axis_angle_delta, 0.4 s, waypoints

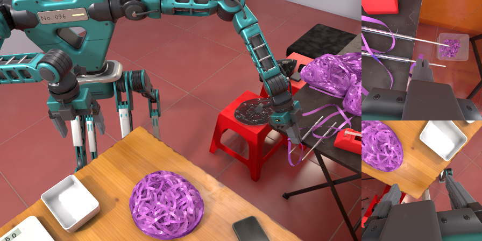R 455 90 278, 0 0 -100, 0 -100 0, 94. L 326 718 31, 33 34 -88, 71 -70 0, 1. Camera 1087 417 901, -71 -7 -70, 0 99 -10

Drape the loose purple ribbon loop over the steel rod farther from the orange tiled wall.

right position: 0.0 0.0 0.0
left position: 0.0 0.0 0.0; rotation: 0.44 0.10 -0.89 0.4; gripper: 0.0
